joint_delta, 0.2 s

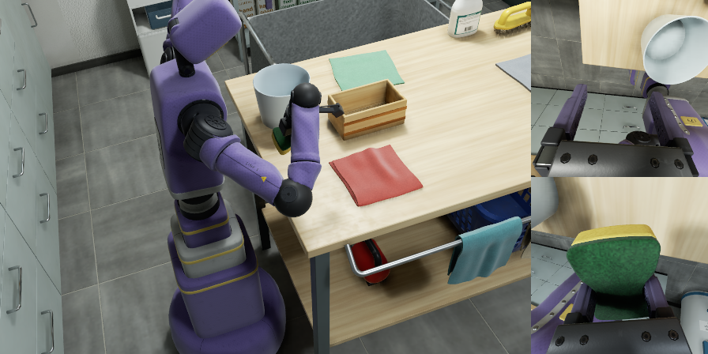R joints 65 58 -32 132 111 -104 67, 261 -133 133, -8 38 -92, 8 -92 -39, 44. L joints 160 47 -124 76 125 -115 25, 331 260 310, 0 0 -100, 0 -100 0, 68. Torso joints 306. Camera -39 -1077 979, 16 69 -70, 95 -31 -9

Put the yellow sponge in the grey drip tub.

R690355324430490466576497 L502502500502501499501500
